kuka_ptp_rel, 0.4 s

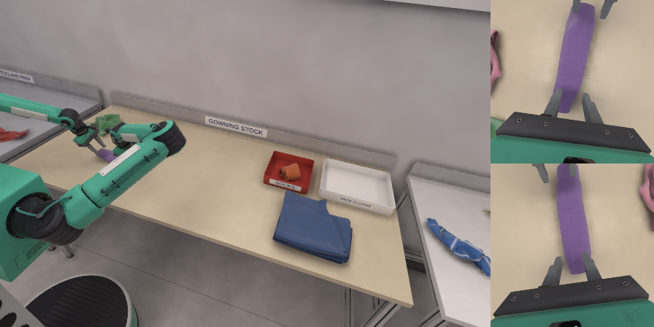R joints 114 29 -119 107 -86 48 -14, 600 -51 79, 27 28 -92, 96 -4 27, 40. L joints 114 37 -120 108 -84 48 -26, 608 115 80, 26 -29 -92, -96 2 -28, 40. Torso joints 530. Base. Camera -236 -860 901, 76 18 -62, 29 -96 7

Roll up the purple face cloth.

R: PTP_REL {A1 -4.84, A2 -0.62, A3 6.14, A4 -9.83, A5 16.81, A6 7.41, A7 -13.57}
R: GRIP(30.4)
L: PTP_REL {A1 -4.34, A2 -1.86, A3 5.66, A4 -9.86, A5 16.30, A6 8.49, A7 -11.93}
L: GRIP(30.4)
